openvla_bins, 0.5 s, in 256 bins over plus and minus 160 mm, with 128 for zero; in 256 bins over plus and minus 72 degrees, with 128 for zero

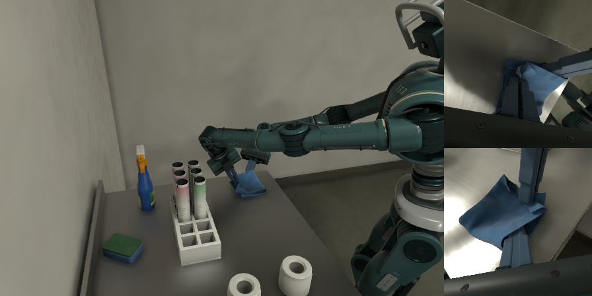R 99 106 1206, -38 83 -41, -90 -21 39, 0. L 47 114 1162, 42 72 55, 83 -56 9, 3. Camera 668, 0 -89 -46

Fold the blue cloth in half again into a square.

132 109 146 128 127 128 0 128 128 128 128 128 128 4
